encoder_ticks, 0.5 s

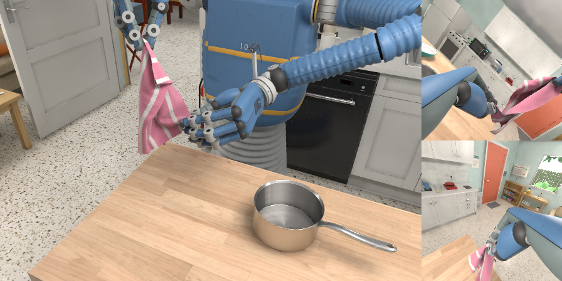R joints 156 -9 31 82 -50 -63 117, 754 -37 458, 29 17 -94, 52 -85 0, 0, tips 26 64 198, 36 85 201, 7 79 199, -22 81 194. L joints 105 43 54 126 -8 60 15, 728 68 245, 53 -81 -26, -84 -54 -1, 0, tips 26 -66 199, 36 -86 201, 8 -81 198, -22 -81 194. Torso joints 329. Camera 1427 462 737, -74 -36 -57, -43 90 1
3821,1946,2405,2979,1484,1335,3375,0,26,64,198,36,85,201,7,79,199,-22,81,194,3247,2539,2663,3484,1958,2731,2216,0,26,-66,199,36,-86,201,8,-81,198,-22,-81,194,329

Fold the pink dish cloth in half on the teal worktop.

3842,2083,2423,3108,1396,1510,3212,0,30,97,185,35,62,192,8,71,195,-22,81,194,3471,2610,2566,3456,2133,2403,2035,0,30,-99,185,35,-62,192,8,-74,195,-22,-81,194,329
